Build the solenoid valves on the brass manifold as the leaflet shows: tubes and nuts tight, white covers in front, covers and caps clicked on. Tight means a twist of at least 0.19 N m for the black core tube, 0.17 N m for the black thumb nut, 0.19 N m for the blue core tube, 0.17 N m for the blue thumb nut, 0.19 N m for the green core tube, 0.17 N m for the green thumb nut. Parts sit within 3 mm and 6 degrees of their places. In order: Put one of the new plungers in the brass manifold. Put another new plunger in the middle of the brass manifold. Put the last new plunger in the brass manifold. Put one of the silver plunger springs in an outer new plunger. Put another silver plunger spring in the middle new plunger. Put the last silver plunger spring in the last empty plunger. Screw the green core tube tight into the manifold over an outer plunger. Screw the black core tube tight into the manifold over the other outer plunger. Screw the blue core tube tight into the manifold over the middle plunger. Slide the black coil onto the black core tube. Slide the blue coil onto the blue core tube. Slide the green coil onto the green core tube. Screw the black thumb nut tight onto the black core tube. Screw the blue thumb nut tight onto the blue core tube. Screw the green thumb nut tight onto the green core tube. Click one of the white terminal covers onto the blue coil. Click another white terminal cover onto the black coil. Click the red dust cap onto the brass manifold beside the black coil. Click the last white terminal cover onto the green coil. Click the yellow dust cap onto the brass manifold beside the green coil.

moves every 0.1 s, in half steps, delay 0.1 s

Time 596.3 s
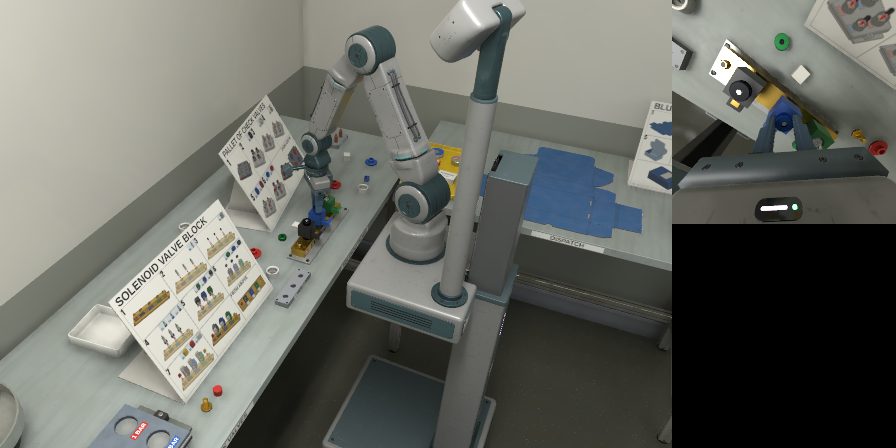C537 R490765621500600500475500597025e522629593

R499498497500628500500
R498498499500628500500e474504467
R498498499500628500500e472506464
R498498499500628500500e474506467
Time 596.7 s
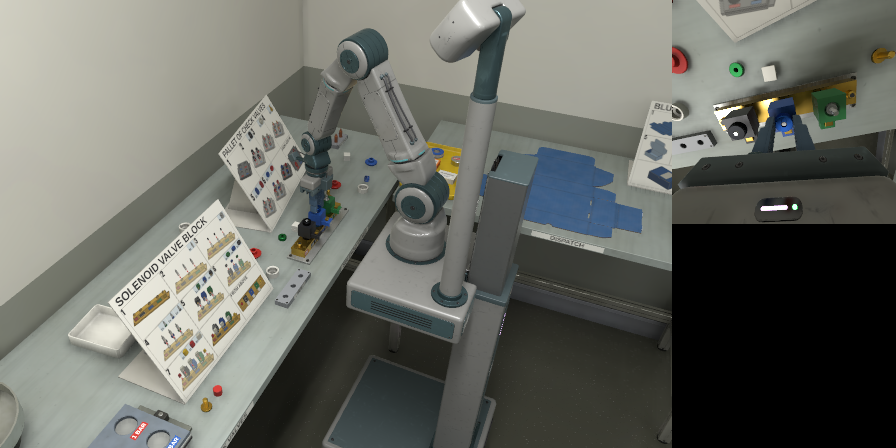C537 R490765621500600500561500579025e518630587

R498498499500628500500e474506467
R498498499500626500500e474508467
R498498499500626500500e472510466
R498500499500626500500
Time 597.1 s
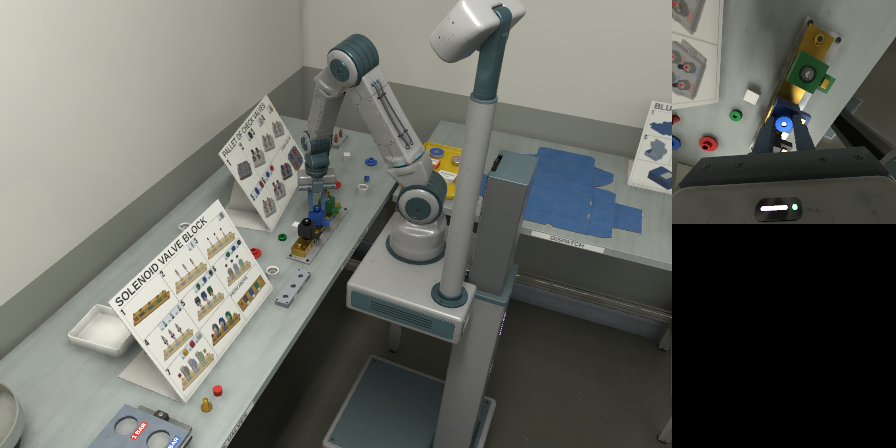C537 R490765621500600500600500502025e512631580

R498500499500628500500
R498500499500628500500
R499500497500626500500
R499498497500626500500
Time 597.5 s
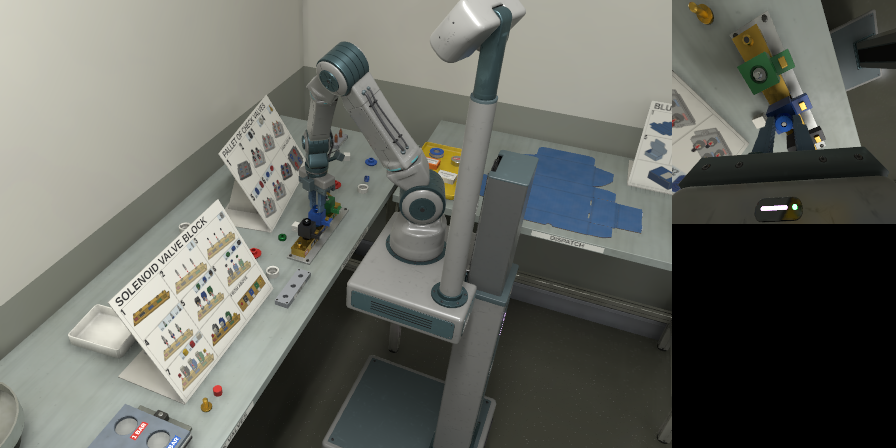C537 R490765621500600500563500423025e506634574

R498498499500626500500
R498500499500626500500
R498500499500622500500
R498500499500600500500
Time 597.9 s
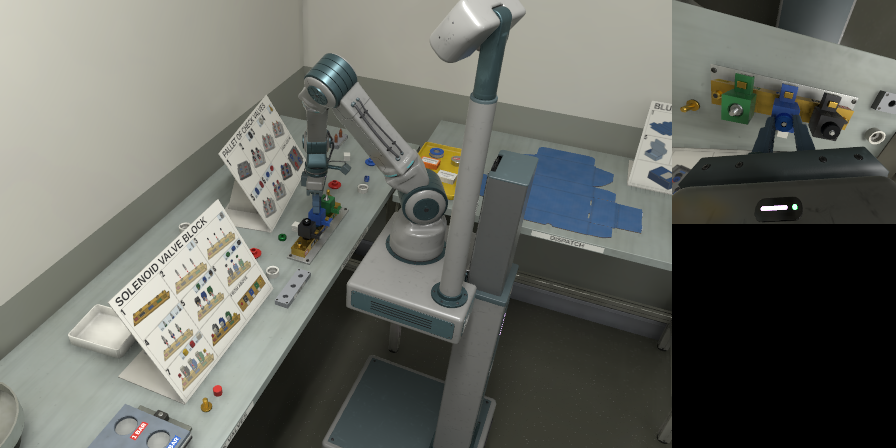C537 R490765621500600500479500402025e499638566

R498500499500570500514
R498500499500538500511
Re493508491
hold
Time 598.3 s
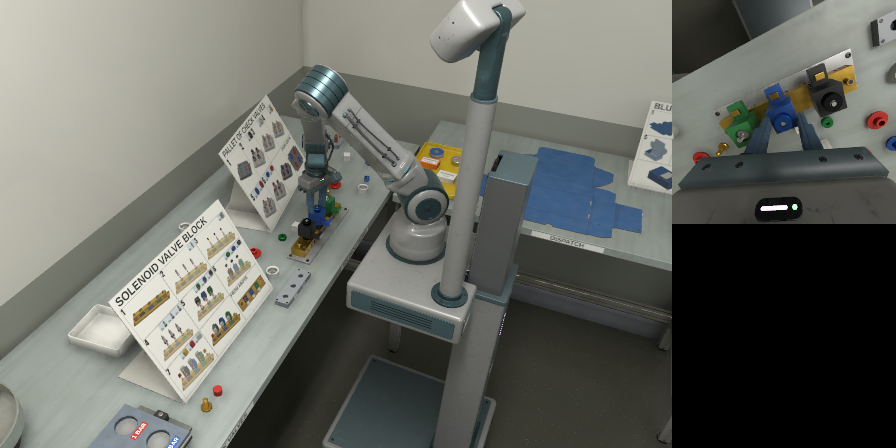C537 R489765621500600500432500427038e495642561

hold
hold
R502500501500450500500
R503500499500400500500
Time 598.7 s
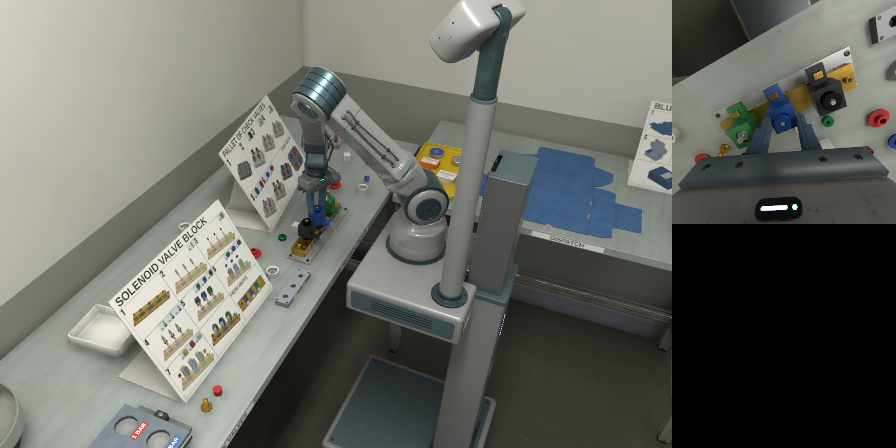C537 R489765621500600500431500427036e494643560

R502498501500374500500
R500498500500374500500
R500500500500374500500
R501500498500374500500
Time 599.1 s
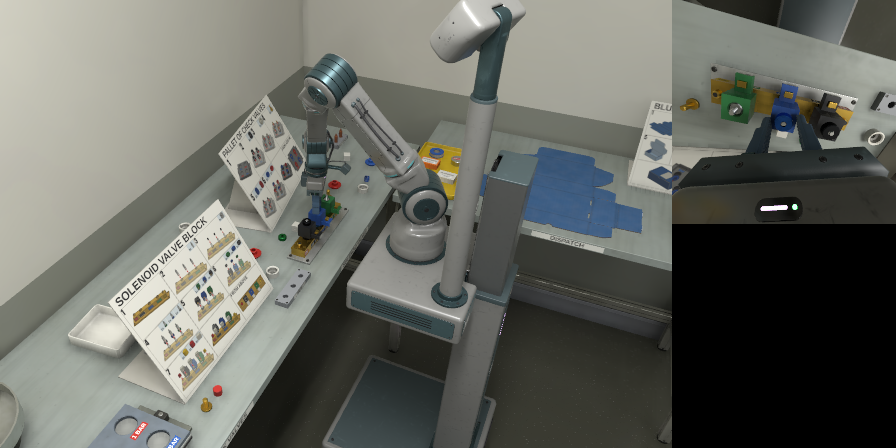C537 R489765621500600501503501400036e501637568

R500500500500374500500
R500498500498374499500
R500498500498374499500
R500500500500374500500
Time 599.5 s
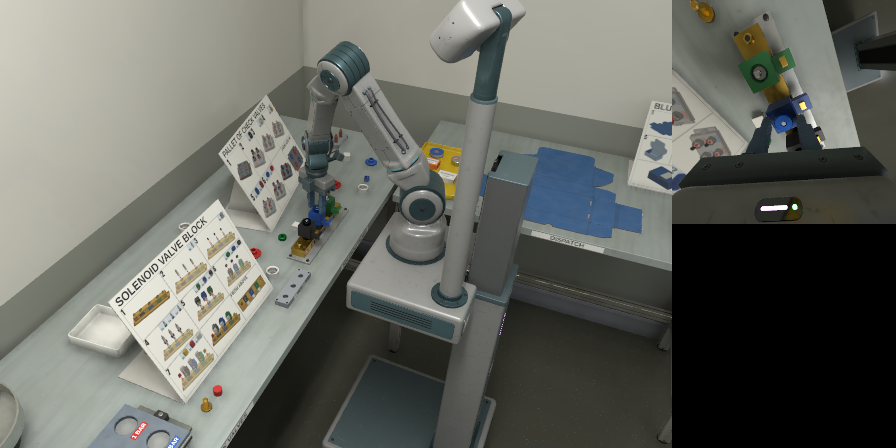C537 R490765620500600500580500440036e508633576

R500500500500374500500
R500500500500374500500
R499500502500374500500
R500500500500374500500
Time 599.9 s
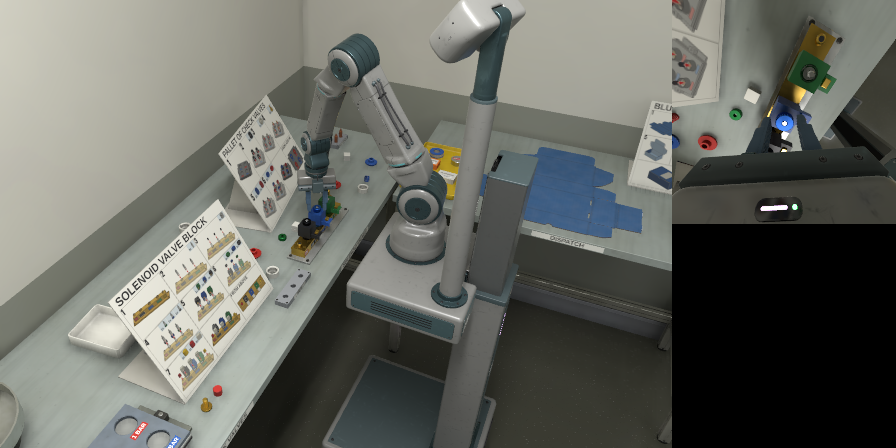C537 R490765621500600500597500525036e514631582

R498498499500374500500
R500500500500374500500e521496525
R502500501498374499500e518498526
R502500501498374499500
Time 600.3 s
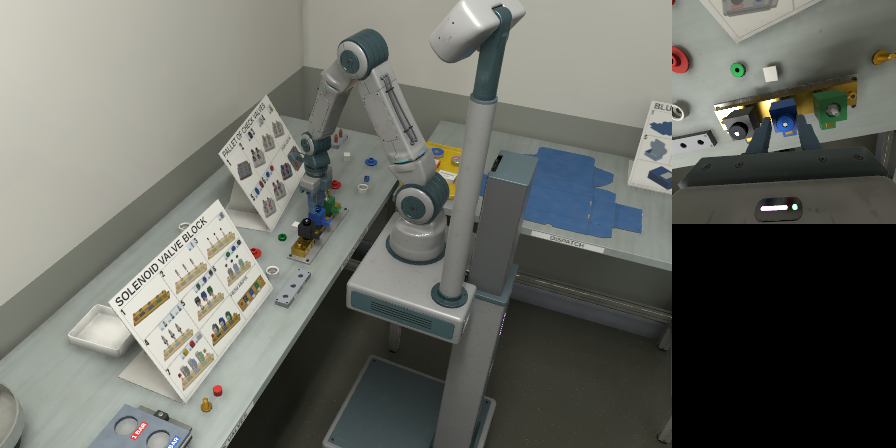C537 R490765621500600500541500591036e519630588

R502500501500374500500
R500500500500374500500
R500500500500374500500
R500500500500374500500
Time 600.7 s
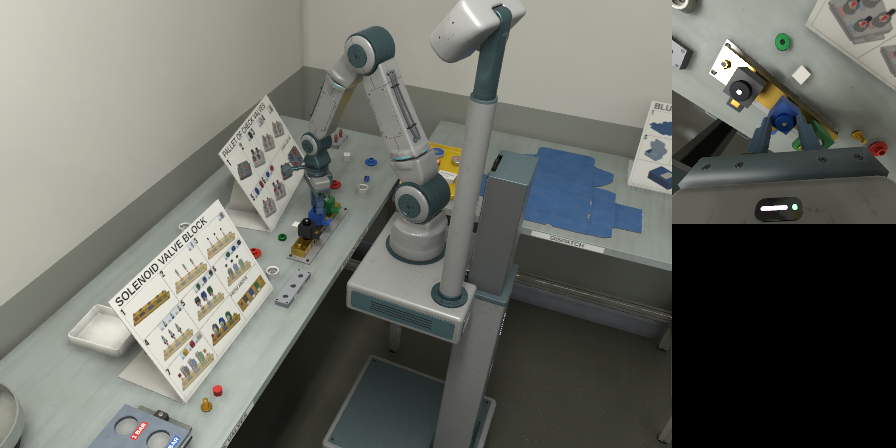C537 R490765621500600500454501589036e523629594

R502500501500374500500
R500500500500374500500
R500500500499374502500
R500500500499374502500
